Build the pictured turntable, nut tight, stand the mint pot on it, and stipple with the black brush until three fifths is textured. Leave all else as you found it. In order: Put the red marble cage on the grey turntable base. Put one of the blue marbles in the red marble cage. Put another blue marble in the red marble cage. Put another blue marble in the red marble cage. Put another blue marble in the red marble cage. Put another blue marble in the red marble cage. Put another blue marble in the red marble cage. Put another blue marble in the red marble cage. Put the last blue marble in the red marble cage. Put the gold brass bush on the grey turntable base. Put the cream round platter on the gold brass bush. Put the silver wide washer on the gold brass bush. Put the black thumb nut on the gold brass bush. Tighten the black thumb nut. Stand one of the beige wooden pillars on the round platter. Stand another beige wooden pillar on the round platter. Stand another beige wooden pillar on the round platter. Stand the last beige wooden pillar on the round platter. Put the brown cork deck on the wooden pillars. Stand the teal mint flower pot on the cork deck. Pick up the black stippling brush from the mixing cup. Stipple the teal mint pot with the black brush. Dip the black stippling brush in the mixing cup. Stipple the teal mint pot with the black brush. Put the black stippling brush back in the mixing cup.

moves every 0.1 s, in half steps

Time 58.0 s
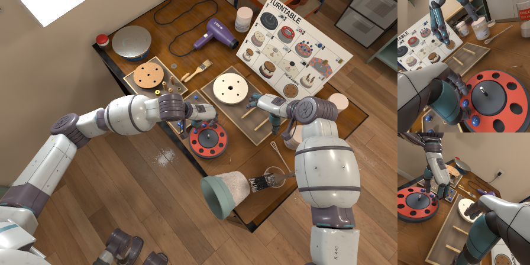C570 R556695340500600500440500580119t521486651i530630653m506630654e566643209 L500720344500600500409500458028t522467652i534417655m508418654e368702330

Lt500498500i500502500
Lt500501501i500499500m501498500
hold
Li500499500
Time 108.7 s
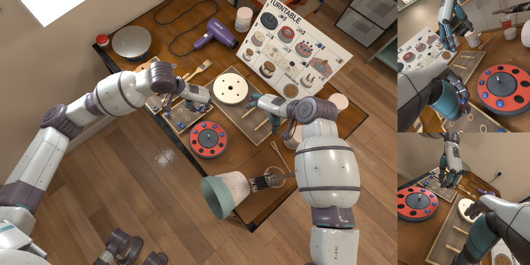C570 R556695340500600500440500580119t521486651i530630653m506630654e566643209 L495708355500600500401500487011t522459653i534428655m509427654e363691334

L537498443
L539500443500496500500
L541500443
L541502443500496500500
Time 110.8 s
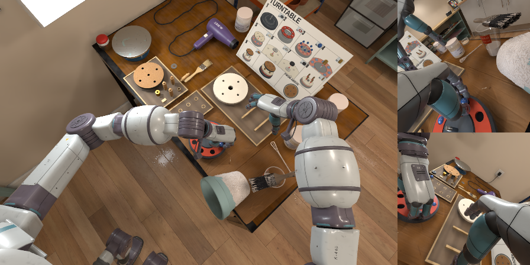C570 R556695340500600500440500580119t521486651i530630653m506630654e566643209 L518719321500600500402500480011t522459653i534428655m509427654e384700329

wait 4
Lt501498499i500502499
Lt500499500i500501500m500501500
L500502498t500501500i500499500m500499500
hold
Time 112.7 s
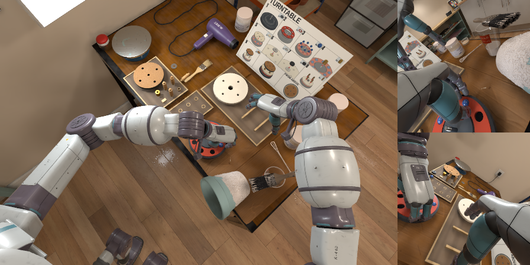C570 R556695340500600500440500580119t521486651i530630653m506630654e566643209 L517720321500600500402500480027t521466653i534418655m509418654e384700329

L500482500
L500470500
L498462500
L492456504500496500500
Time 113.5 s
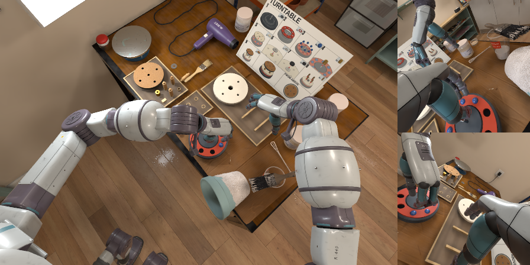C570 R556695340500600500440500580119t521486651i530630653m506630654e566643209 L511708325500600500405500468026t521466653i534419654m509418654e380696331

L433500538500466500500
L435502536500466502500t500497499i500501500m500501499
L437502536500466502500t500499500i500500501m500501500
L437500536500468502500t500498500i499500500
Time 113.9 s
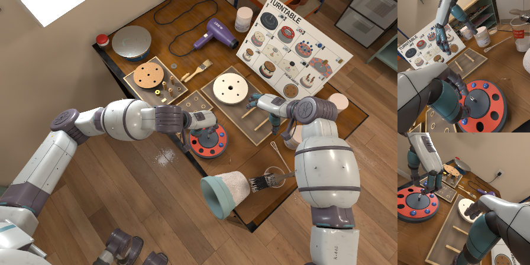C570 R556695340500600500440500580119t521486651i530630653m506630654e566643209 L498708332501600500416500446023t521464653i534419654m509420654e369697332

L435498538500468502500t501493498i499502499m500503499e450496503
L435498538500468502500t500501500i500501500m500500501
L435498536500466500500t500496499i500503499m500502499
L435502534500466500500t499504502i501499501m500499501
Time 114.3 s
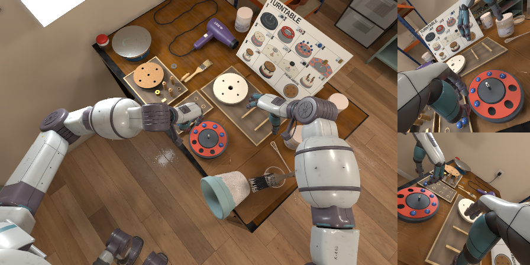C570 R556695340500600500440500580119t521486651i530630653m506630654e566643209 L485708340501600500430500428020t522461652i533421654m509421654e359697332

L437502534500468502500t500501501i501500500m500501500
L443512531500472502500t500495499i500503500m500504499e460498499
L453524525500476502500t500501500i500501500m500500501
L470538517502484502500m500499500
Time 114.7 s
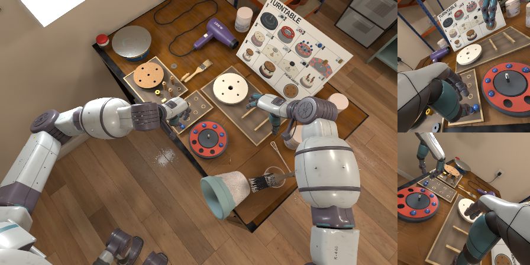C570 R556695340500600500440500580119t521486651i530630653m506630654e566644209 L474710345501600499445500417017t522460653i534422654m509423654e350698331

L488542506
L498542500
L500534498i500499500
L500524500
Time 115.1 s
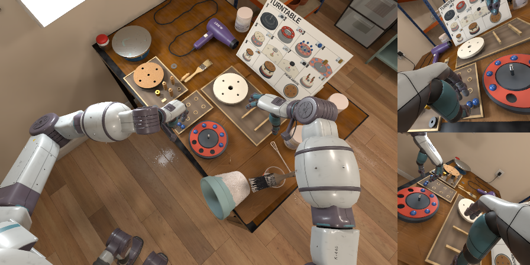C570 R556695340500600500440500580119t521486651i530630653m506630654e566643209 L471718346500600500449500414021t521463653i534421654m509421654e348701329

L500514500
L500506500
hold
hold
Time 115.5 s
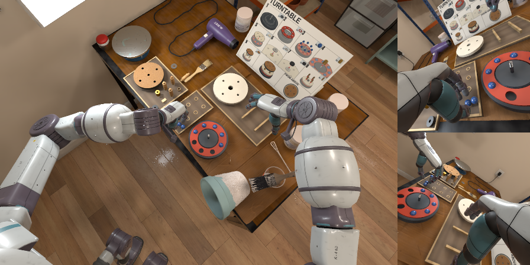C570 R556695340500600500440500580119t521486651i530630653m506630654e566643209 L471720346500600500449500414021t521463653i534421654m509421654e348702329

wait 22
L500502500
L500506500
L500512500
L500514500
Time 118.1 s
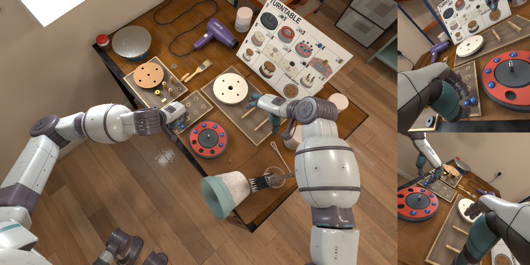C570 R556695340500600500440500580119t521486651i530630653m506630654e566643209 L471721346500600500449500414021t521463653i534421654m509421654e347703329

L500516502
L500516502
L500516500
L502512500
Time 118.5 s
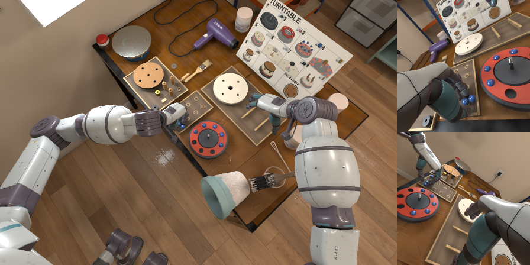C570 R556695340500600500440500580119t521486651i530630653m506630654e566643209 L471724347500600500449500414022t521463653i534421654m509421654e347704328

L502508500
L502508498e496496500
hold
hold
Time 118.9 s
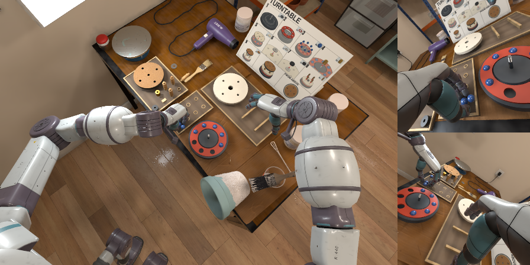C570 R556695340500600500440500580119t521486651i530630653m506630654e566643209 L472726347500600500449500414020t521461653i534421654m509421654e347704328

hold
Lt500501500i500501500m500501500
Lt500497500i500504500m500504500
hold
Li500504500m500505500
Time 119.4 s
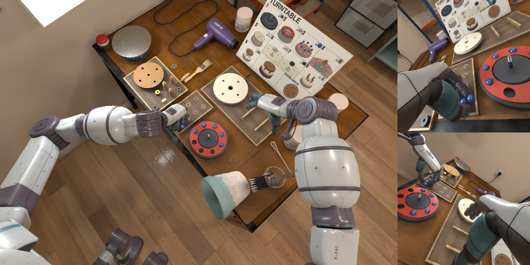C570 R556695340500600500440500580119t521486651i530630653m506630654e566643209 L472726346500600500449500414015t521460653i534424654m509424654e347704328

Lt500497500i500505500m500505500
Lt500497500m500499500
Lt500501500i500505500m500499500
Lt500499500i499500500m500502499
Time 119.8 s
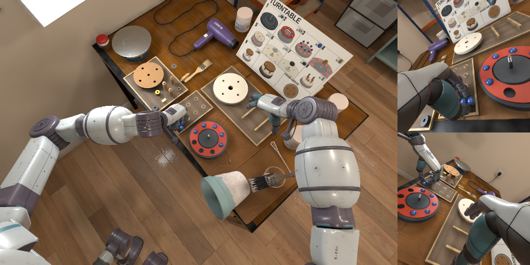C570 R556695340500600500440500580119t521486651i530630653m506630654e566643209 L472726346500600500449500414013t522459653i534427655m509424655e347704328

Lt500496499i499501499m500505499
Lm500504499
Lt500495499i500502499
hold
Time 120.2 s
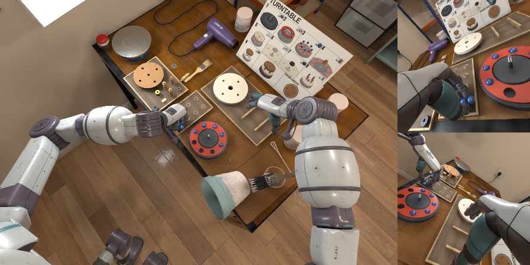C570 R556695340500600500440500580119t521486651i530630653m506630654e566643209 L472726346500600500449500414012t522459653i534428654m509426655e347704328

L500498500
L500494502
L500490502
L500488500
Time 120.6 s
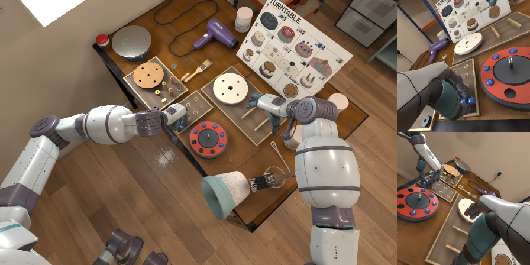C570 R556695340500600500440500580119t521486651i530630653m506630654e566643209 L472725347500600500449500414011t522459653i534428654m509426655e347703328

L500488498
L500490500
hold
hold
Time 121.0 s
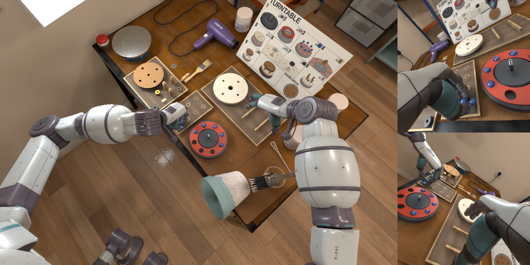C570 R556695340500600500440500580119t521486651i530630653m506630654e566643209 L472723347500600500449500414011t522459653i534428654m509426655e347703328

hold
hold
L500492500
L500482500
L500468500
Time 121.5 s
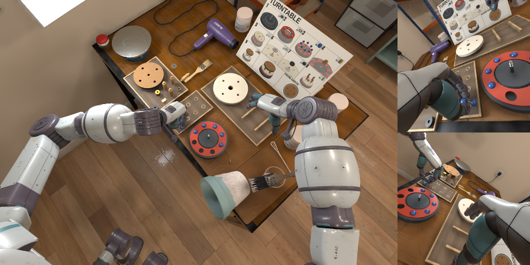C570 R556695340500600500440500580119t521486651i530630653m506630654e566643209 L472721347500600500449500414011t522459653i534428654m509426655e348702329

L500462500
L502452498
L506448494
L522454479500502500500e534480513
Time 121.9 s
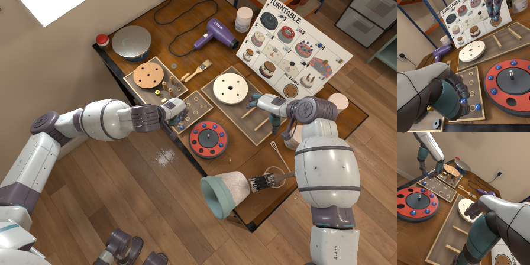C570 R556695340500600500440500580119t521486651i530630653m506630654e566643209 L472711346500600500449501414011t522459653i534428654m509426655e350699330

L539468465
L551486453498504502500
L555496451
L557502449500504500500e564504498
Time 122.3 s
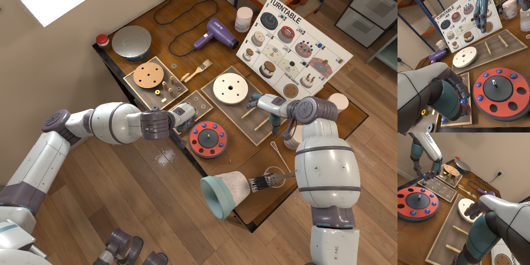C570 R556695340500600500440500580119t521486651i530630653m506630654e566643209 L482708337500600500447499415011t522459653i534428654m509426655e361698332

L559500449
L559498449
L557498451500504500500
L555500451e562498493
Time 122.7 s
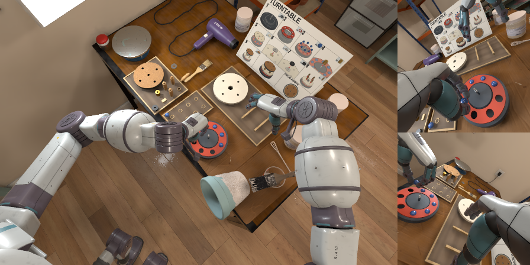C570 R556695340500600500440500580119t521486651i530630653m506630654e566643209 L494708326500600500445500417011t522459653i534428654m509426655e375699331

L555500453500504500500
L553498453
L551504453500504500500
L545514459
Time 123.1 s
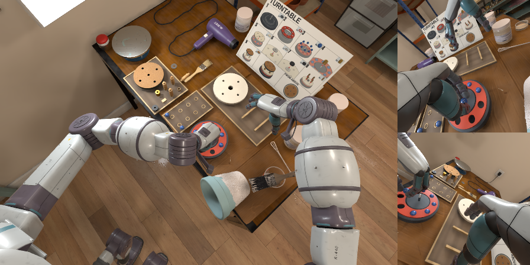C570 R556695340500600500440500580119t521486651i530630653m506630654e566643209 L504708317499600500443500418011t522459653i534428654m509426655e387699328

L535526469500502498500
L520536484e510514492
L508540494
L500536500
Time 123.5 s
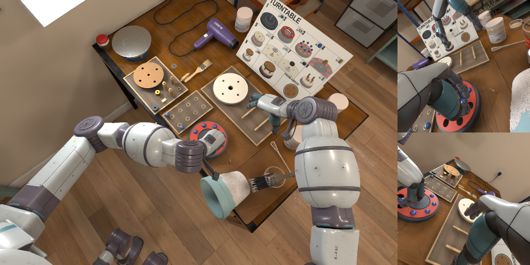C570 R556695340500600500440500580119t521486651i530630653m506630654e566643209 L508716314500600500443500418011t522459653i534428654m509426655e391702326

L500530500
L502518498
L502512500
hold
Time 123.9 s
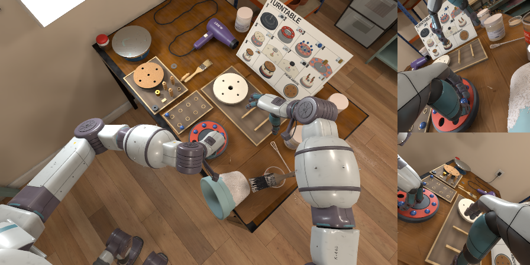C570 R556695340500600500440500580119t521486651i530630653m506630654e566643209 L509719314500600500443500418011t522459653i534428654m509426655e390704325

hold
Li500501500m500503499
hold
hold
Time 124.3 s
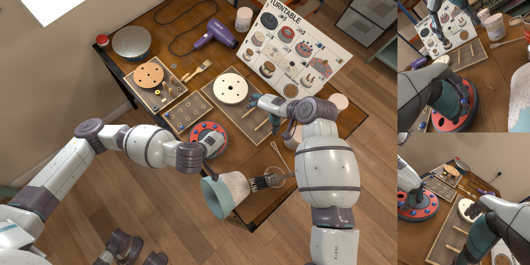C570 R556695340500600500440500580119t521486651i530630653m506630654e566643209 L508719314500600500443500418011t522459653i534428654m509426655e389705325

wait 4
Lt500497499i499500500m500502499
L500502500t500499500i499500500m500501500
Lt500501500i500499500m500499500
hold
Lt500501500i501499500m500498500
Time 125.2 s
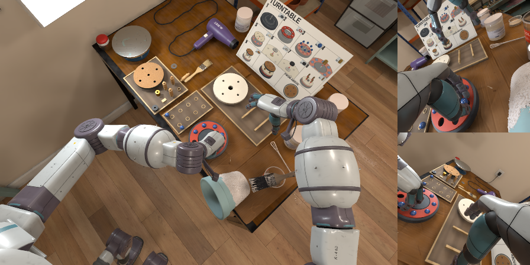C570 R556695340500600500440500580119t521486651i530630653m506630654e566643209 L508719314500600500443500418014t521460653i534427655m509425655e389705325

Lt500501500i500498500
Lt500505500i500495500m500495500
Lt500506500i500492500m500494500
hold
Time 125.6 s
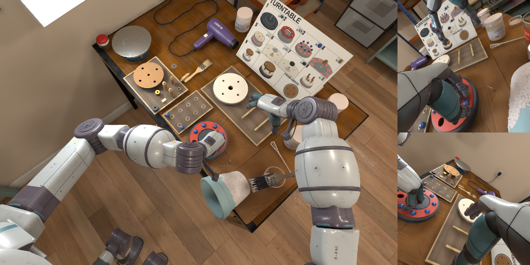C570 R556695340500600500440500580119t521486651i530630653m506630654e566643209 L508719314500600500443500418019t521463653i534424655m509422655e389705325

Lt500502500i500496500
hold
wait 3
L498492500
L498482498
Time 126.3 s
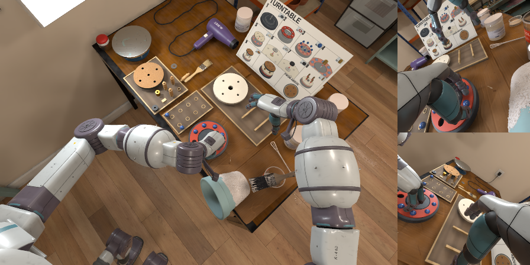C570 R556695340500600500440500580119t521486651i530630653m506630654e566643209 L508719314500600500443500418027t521466653i534418655m509418655e389705325

L500470498
L500462500
L492456506500498502500e506472510
L482458516500494502500t500499500i500501500m500501500
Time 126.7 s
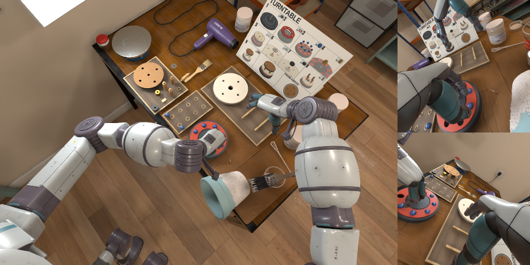C570 R556695340500600500440500580119t521486651i530630653m506630654e566643209 L508713314500600500443500418027t521466653i534418655m509418655e391701326

L467472531498488502500
L453488541496484500500
L445498549496480502500
L445500553498480502500t500499500i500501500m500501500e452492515
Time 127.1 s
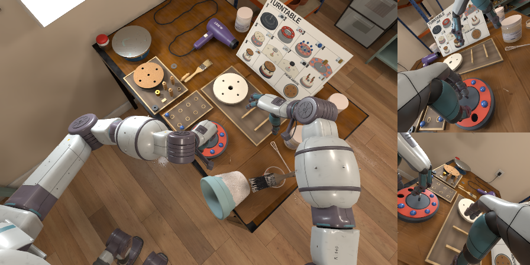C570 R556695340500600500440500580119t521486651i530630653m506630654e566643209 L501708320500600498450499413025t521465653i534419655m509419655e385700328

L445500551498480502500e445468525
L443500551498480502500t500499500e439458527
L443500551496480502500e439450527
L445502549496480502500m500501500e443460521
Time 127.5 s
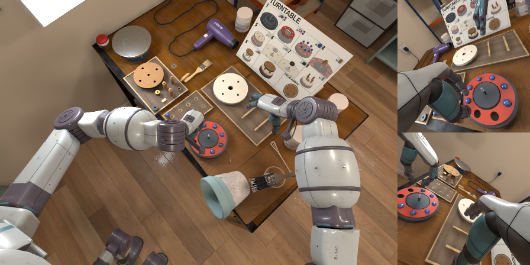C570 R556695340500600500440500580119t521486651i530630653m506630654e566643209 L488708332499600496464496407024t521464653i534420655m509420655e373693333

L447500551496480502500t500499500i500501500e448464517
L449502549496482502500e448460515
L455510545498484502500
L461524535498486502500e462492503
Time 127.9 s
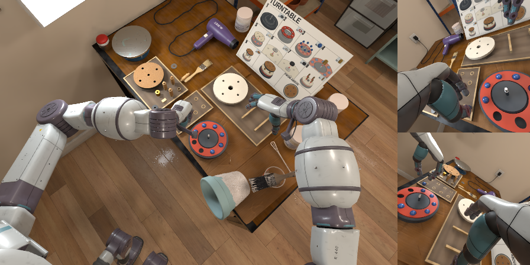C570 R556695340500600500440500580119t521486651i530630653m506630654e566643209 L479709340499600494476494403022t522463653i534421655m509421655e363686336

L476538521
L490542510500496500500
L500540502
L502534500
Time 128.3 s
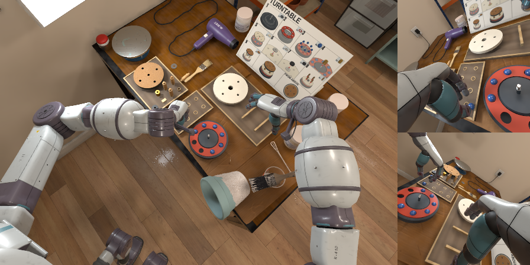C570 R556695340500600500440500580119t521486651i530630653m506630654e566643209 L475717344499600493481493402022t522463653i534421655m509421655e359689335

L502522500
L500514500
L500506500
hold
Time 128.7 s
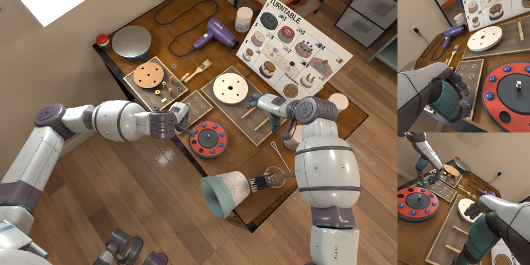C570 R556695340500600500440500580119t521486651i530630653m506630654e566643209 L475720344499600493481493402022t522463653i534421655m509421655e359691335

hold
hold
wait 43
L498504492
L498508486
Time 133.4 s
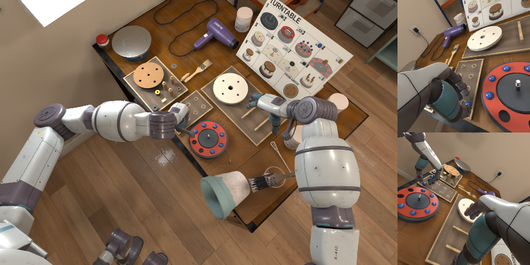C570 R556695340500600500440500580119t521486651i530630653m506630654e566643209 L475720344499600493481493402022t522463653i534421655m509421655e359691334

hold
L500502496
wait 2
L500504500
L500506500
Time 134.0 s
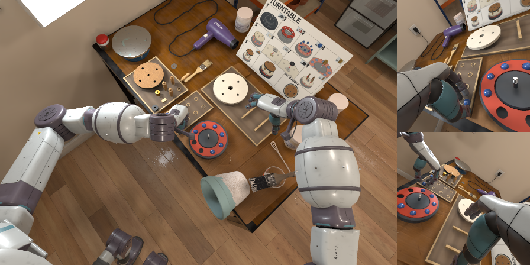C570 R556695340500600500440500580119t521486651i530630653m506630654e566643209 L475722342499600493481493402022t522463653i534421655m509421655e358692334

L498512500e496498500
L498514500
L498514500
L500512500
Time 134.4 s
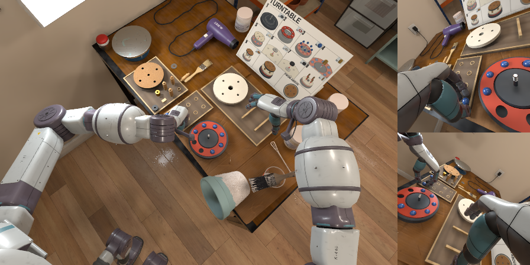C570 R556695340500600500440500580119t521486651i530630653m506630654e566643209 L475724342499600493481493402022t522463653i534421655m509421655e358692334

L500510500
L500508498
L500506498
hold
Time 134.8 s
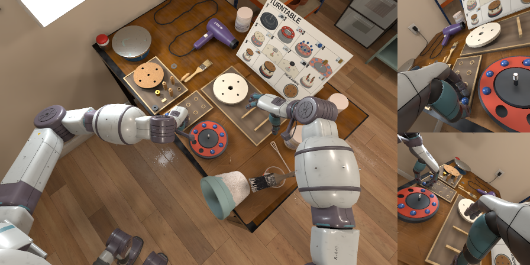C570 R556695340500600500440500580119t521486651i530630653m506630654e566643209 L475725342499600494481494402022t522463653i534421655m509421655e358693334

Lt500498500i500501500m500502500
Lt500495500i500505500m500505500
hold
Lt500494500i500505500m500505500
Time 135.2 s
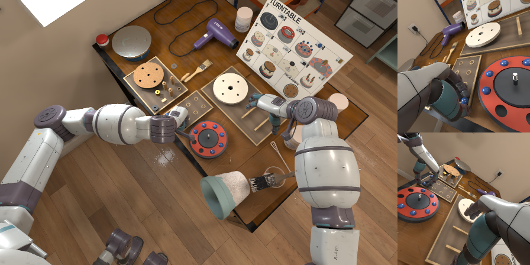C570 R556695339500600500440500580119t521486651i530630653m506630654e566643209 L475725342499600493481493402016t521462654i534424655m509425655e358693334

Lt500493500i500505500m499500500
Lt500493499i499500500m500499500
Lt500492499
Lt500496499i499502500m500501500
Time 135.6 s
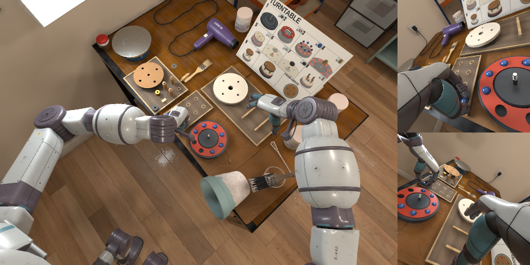C570 R556695339500600500440500580119t521486651i530630653m506630654e566643209 L475725342499600493481493402012t521458654i533426655m509424655e358693334

Lt501494498i500505499m500504499
Lt501494498
L500504500t501493498
L500500500
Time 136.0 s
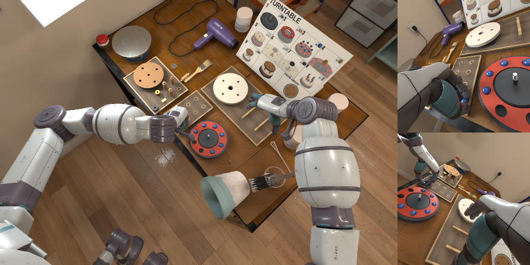C570 R556695340500600500440500580119t521486651i530630653m506630654e566643209 L475725342499600493481493402010t521458654i534428655m509426655e358693334

L500496500
L500490500
L500488500
L500488500
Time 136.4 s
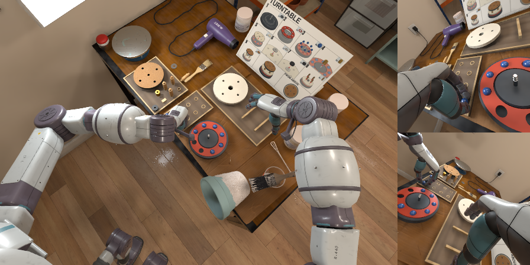C570 R556695340500600500440500580119t521486651i530630653m506630654e566643209 L475723342499600493481493402009t521457654i534428655m509426655e358692334

hold
hold
hold
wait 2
L500492500
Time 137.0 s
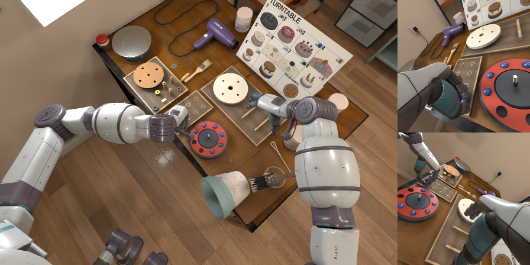C570 R556695340500600500440500580119t521486651i530630653m506630654e566643209 L475722342499600493481493402009t521457654i534428655m509426655e358692334

L500482498
L502472498
L504468494500502500500
L516472482502508500500e516484506
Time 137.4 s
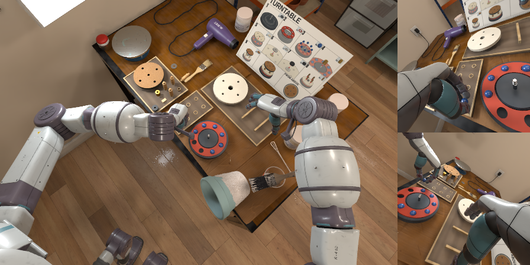C570 R556695340500600500440500580119t521486651i530630653m506630654e566643209 L475718342499600493480493402009t521457654i534428655m509426655e359690335

L525482467502512500500m499504498
L535492455504516500500
L539498451506520498500
L541500449506520498500m500501500e530500499
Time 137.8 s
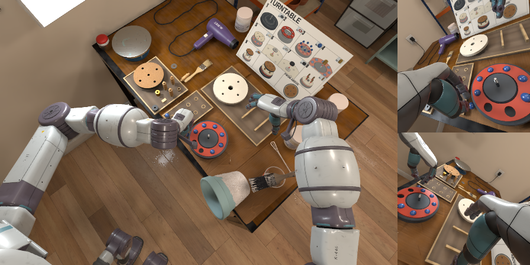C570 R556695340500600500440500580119t521486651i530630653m506630654e566643209 L481715334499600496470496405001t522452652i534430654m508429653e365689335

L539502453504518498500
L535502461504516498500t499503501i500499501m501498502
L527508465502514498500t499500501i500503501m501502501
L516512480502508498500t499499501m500504501
